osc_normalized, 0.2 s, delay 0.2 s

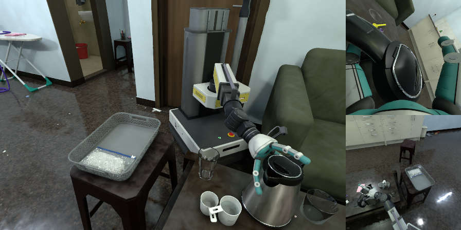R 776 -254 187, 97 8 -22, 16 -90 40, 142, tips 0 -89 142, 73 42 145, -93 46 133. Camera 979 -727 625, -78 33 -53, 37 93 2

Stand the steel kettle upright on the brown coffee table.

[0.001, -0.002, -0.003, 0.000, 0.000, -0.001, -0.99, 0.000, -0.014, -0.012, 0.020, 0.012, -0.017, -0.001, 0.013, -0.008]
